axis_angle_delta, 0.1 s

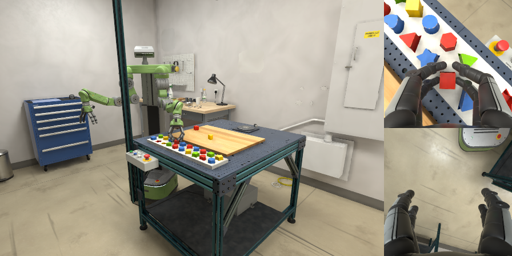R 451 -364 89, 0 0 -100, 0 100 0, 126, tips 18 -74 147, 18 74 147, -18 74 147, -18 -74 147. L 581 561 56, 48 16 -86, 31 -95 0, 9, tips 18 15 144, 18 -10 143, -18 -23 146, -18 22 146. Base. Camera 1911 1185 523, -90 -34 -25, -35 94 -1

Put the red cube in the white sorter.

right position: 0.0 0.0 0.0
left position: 0.0 0.1 -0.4; rotation: 0.81 -0.50 0.32 0.1; gripper: 2.9; thumb: 0.0 0.8 0.2; index: 0.0 -1.3 0.4; middle: 0.0 0.0 0.1; ring: 0.0 0.1 0.1
base: 0.0 0.0 0.0
